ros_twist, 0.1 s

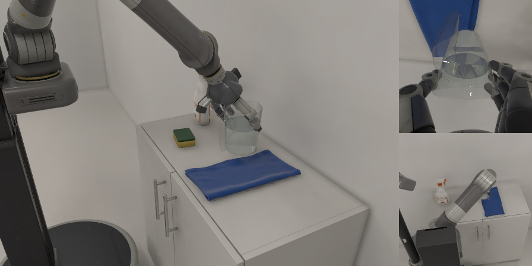R 605 -346 165, 57 5 -82, -8 100 0, 107, tips 0 -66 176, 30 59 178, 0 64 178, -30 59 178. Camera 81 -1112 573, 39 80 -45, 90 -44 0

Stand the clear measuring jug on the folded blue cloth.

twist: {linear: {x: -0.083, y: -0.163, z: -0.019}, angular: {x: 0.00, y: 0.00, z: 0.00}}
gripper: {position: 0.092}
thumb: {thumb_x: 0.000, thumb_y: 0.000, thumb_z: 0.000}
index: {index_x: 0.000, index_y: 0.000, index_z: 0.000}
middle: {middle_x: 0.000, middle_y: 0.000, middle_z: 0.000}
ring: {ring_x: 0.000, ring_y: 0.000, ring_z: 0.000}
